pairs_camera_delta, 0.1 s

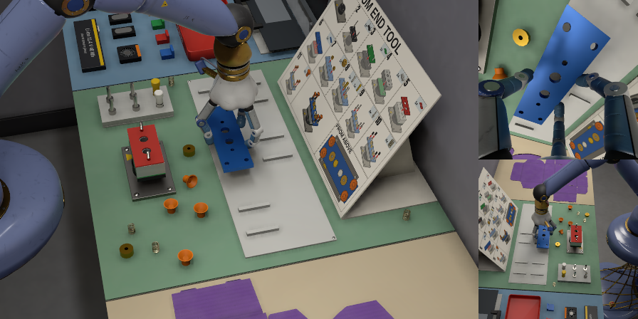R -9 -50 1552, 1 73 69, 97 -18 18, 64, tips 0 -49 147, 30 20 146, -30 19 145. Base. Camera 1092, 0 -73 -69

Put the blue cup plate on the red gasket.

position x=-35 y=-15 z=-27 rotation rx=-0.1 ry=-0.2 rz=+0.2 grip=-15 thumb thumb_x=+0 thumb_y=+20 thumb_z=-3 index index_x=-4 index_y=-13 index_z=-3 middle middle_x=+5 middle_y=-14 middle_z=-3 | base forward=+0 left=+0 turn_left=+0.0
